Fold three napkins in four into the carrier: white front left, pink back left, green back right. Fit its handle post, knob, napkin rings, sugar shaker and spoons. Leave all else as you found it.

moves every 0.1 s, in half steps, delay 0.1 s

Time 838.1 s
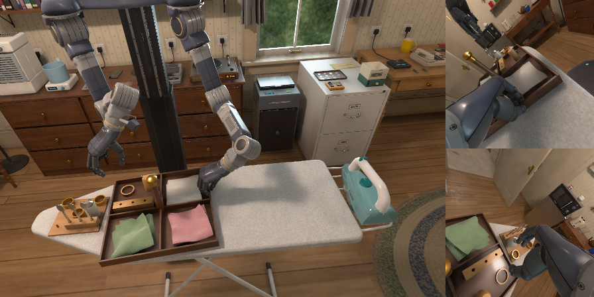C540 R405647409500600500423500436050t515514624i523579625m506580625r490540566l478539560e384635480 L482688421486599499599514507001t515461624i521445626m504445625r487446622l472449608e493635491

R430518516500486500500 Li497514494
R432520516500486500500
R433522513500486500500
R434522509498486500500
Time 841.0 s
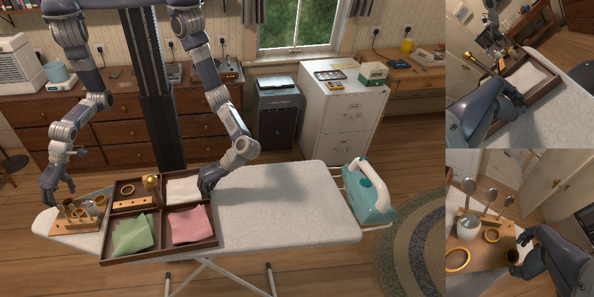C540 R352682409500600500457500410050t515514624i523579625m506580625r490540566l478539560e363641511 L482688421486599499599514507001t515461624i521445626m504445625r487446622l472449608e493635491

R498502502
R498508502
R498514502
R500516502
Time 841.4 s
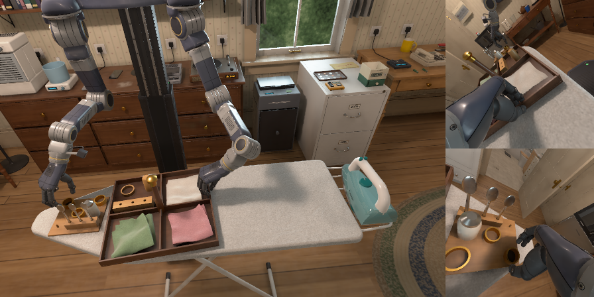C540 R352683409500600500457500410050t515514624i523579625m506580625r490540566l478539560e363641511 L482688421486599499599514507001t515461624i521445626m504445625r487446622l472449608e493635491

R500518500
R500518500
R500514502
R500510502
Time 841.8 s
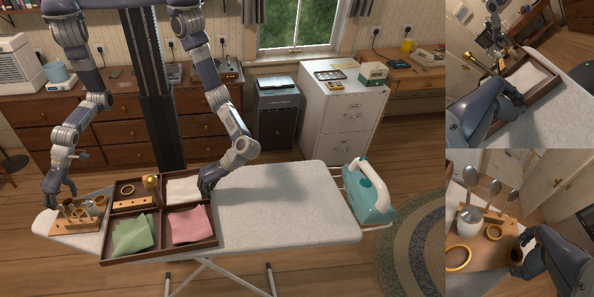C540 R352687409500600500457500410050t515514624i523579625m506580625r490540566l478539560e363641511 L482688421486599499599514507001t515461624i521445626m504445625r487446622l472449608e493635491

hold
hold
hold
Rt500505500i500496500m500495500
Lt502480493m501503499
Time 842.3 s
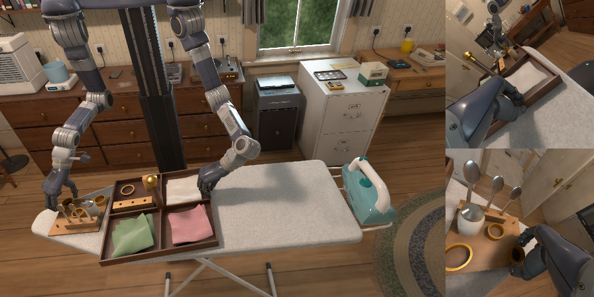C540 R353688409500600500457500410050t515514624i523579625m506580625r490540566l478539560e362641512 L482688421486599499599514507001t515461624i521445626m504445625r487446622l472449608e493635491

Rt500505500i500496500m500495500
Rt500504500i500496500m500495500
Rt500504500i500496500
Rt499500500i500501500m501500500
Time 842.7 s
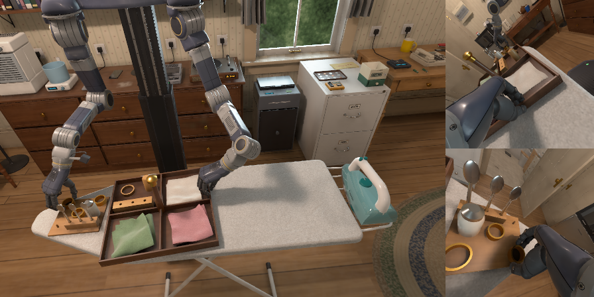C540 R353688409500600500457500410040t515519624i523574625m506574625r490540566l478539560e362641512 L482688421486599499599514508001t515461625i521445626m505445626r487446622l472449608e493635491

Rt500506499i500498500m500497499r500500499l500501499
Rt501515497i500494499m500493498r500500497l501501498
Rt502521495i499490499m499490497l501501497
Rt501518495i499492498r500500497
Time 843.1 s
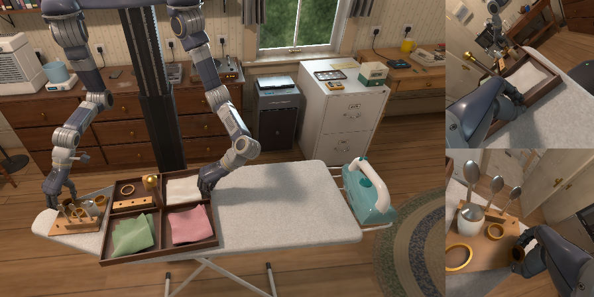C540 R353688409500600500457500410035t515522624i524572625m506572625r490540565l478539559e362641512 L482688421486599499599514507001t515461625i521445626m505445626r487446622l472449608e493635491

Rt501517496i499491498m500490497r500500497l501500498
Rt501514497i499492499m500491498r500500497l500500498
Rt500511498i500494499m500493498r500500497l500500498
Rt500508499i500496500m500494499r500500497l500500498
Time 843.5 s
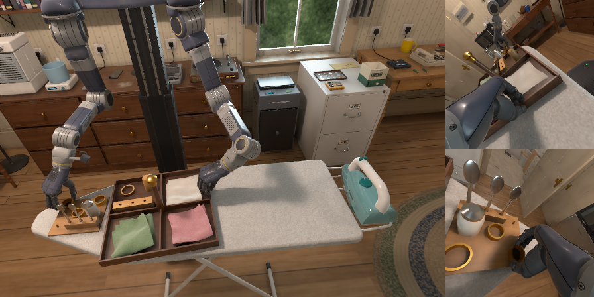C540 R353688409500600500457500410034t515523624i524572625m506572625r490540561l479540555e362641512 L482688421486599499599514507001t515461625i521445626m505445626r487446622l472449608e493635491

Rt500507499i500497499m500496499l500501498
Rt500506499r500501498l500501498
Rt500506499i499498500m500497499
Rt500505499r500502499
Rr500501500
Rl500500501
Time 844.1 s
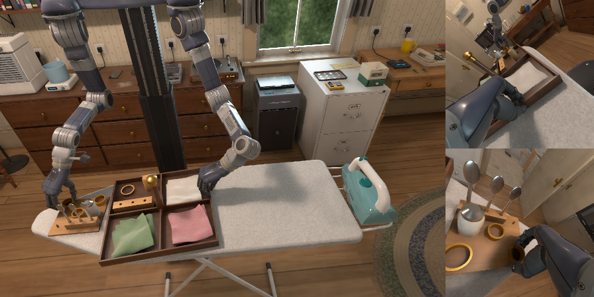C540 R353688409500600500457500410035t515522624i523572626m506572625r490541558l478541552e362641512 L482688421486599499599514507001t515461625i521445626m505445626r487446622l472449608e493635491

Ri500498499r499500501
R498490502
R501474504r500500501
R505460505t500507499
R510452508t500508499i500497500m500496499r500501499
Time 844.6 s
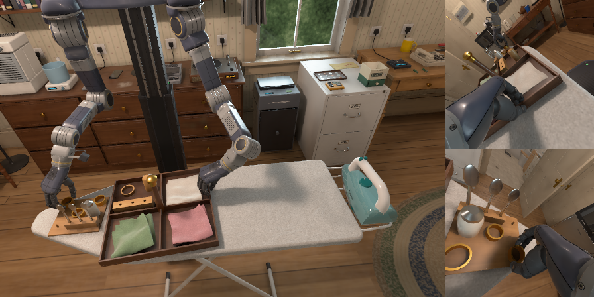C540 R353686409500600500457500410036t515521624i524572625m506572625r490541559l478541553e362641512 L482688421486599499599514507001t515461625i521445626m505445626r487446622l472449608e493635491

R521450512l501500499
R536456517r500501498
R549464523t500507499
R560470527t500506499
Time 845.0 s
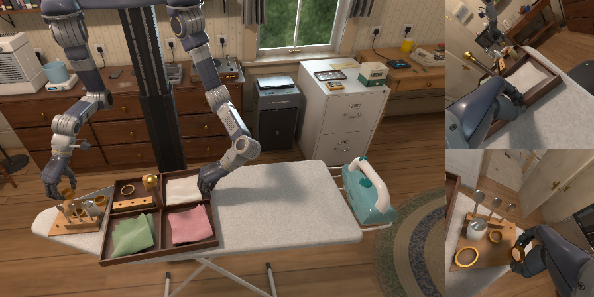C540 R358676411500600500457500410035t515522624i524572625m506572625r490542558l479541553e362641512 L482688421486599499599514507001t515461625i521445626m505445626r487446622l472449608e493635491

R567474528
R569478527
R568484525r500500501
R567490519
